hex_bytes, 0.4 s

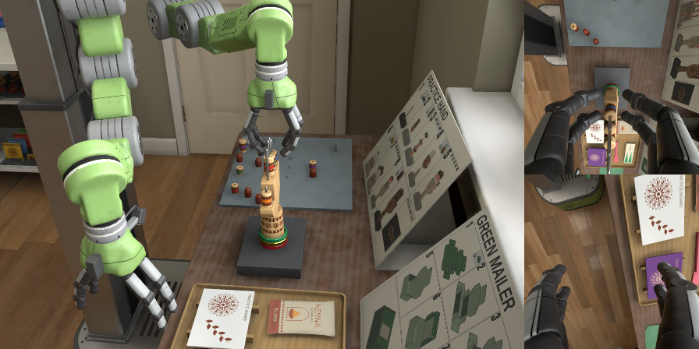R -250 636 638, 0 100 1, 94 1 -33, 126, tips 18 -74 147, 18 74 147, -18 74 147, -18 -74 147. L -2 537 966, -1 100 0, 99 1 -14, 29, tips 18 22 147, 18 -22 146, -18 -23 146, -18 23 146. Base. Camera 771, -2 53 85, 100 5 0

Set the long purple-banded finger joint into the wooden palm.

8008008008008008000008008008008008008008008008008008008008367F057A800800800C50800800800800800800800800800800800800800800800
